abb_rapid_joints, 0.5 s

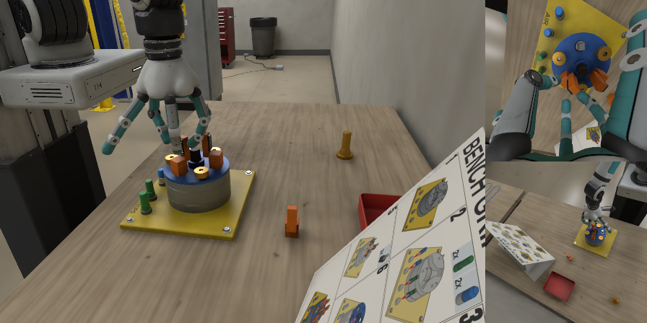R joints 28 10 133 0 37 2, 389 -175 151, 0 0 -100, 86 -51 0, 38, tips 0 -27 147, 113 -37 129, 16 22 146, -16 22 147, -113 -36 129. Torso joints 755. Base. Camera 626 -697 392, -19 87 -46, 98 20 -4
MoveAbsJ [28.2,10.0,133.1,0.2,37.1,2.1], vmax, fine, tool0;
g_MoveTo 38.4;
Set_thumb [0.0,-27.0,146.8];
Set_index [112.6,-36.6,128.9];
Set_middle [16.2,22.2,146.4];
Set_ring [-15.8,21.9,146.8];
Set_little [-112.7,-36.5,129.1];
Set_torso [754.9];
Set_base [0.0,0.0,0.0];

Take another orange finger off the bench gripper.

MoveAbsJ [28.1,15.7,133.6,0.1,30.9,2.1], vmax, fine, tool0;
g_MoveTo 38.6;
Set_thumb [0.0,-27.4,146.7];
Set_index [112.7,-36.6,128.8];
Set_middle [16.4,21.9,146.2];
Set_ring [-15.7,22.4,146.4];
Set_little [-112.5,-36.8,129.9];
Set_base [0.1,0.0,0.0];
